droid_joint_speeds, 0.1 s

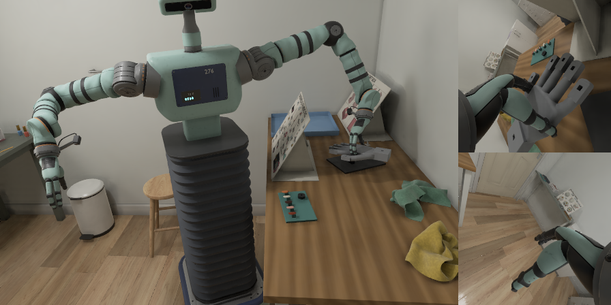R joints -45 69 36 126 84 -60 30, 285 -477 223, 0 0 -100, 100 0 0, 81, tips 13 -10 103, 18 89 104, 3 90 105. L joints -22 110 -45 91 6 51 11, 212 566 128, 16 8 -98, -53 85 -2, 80, tips 13 8 104, 18 -86 105, 4 -84 105. Torso joints 328. Base. Camera 1165 -184 676, -88 21 -42, 27 96 -8

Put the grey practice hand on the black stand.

[0.00, 0.00, 0.00, 0.00, 0.00, 0.00, 0.00, 0.00, 0.000, 0.000, 0.000, 0.000, 0.000, 0.000, 0.000, 0.000, 0.000, -0.19, 0.35, -0.57, 0.40, 1.80, -0.05, -0.69, 0.19, 0.000, 0.000, 0.000, 0.000, 0.000, 0.000, 0.000, 0.000, 0.000, 0.000, 0.000, 0.000, 0.00]
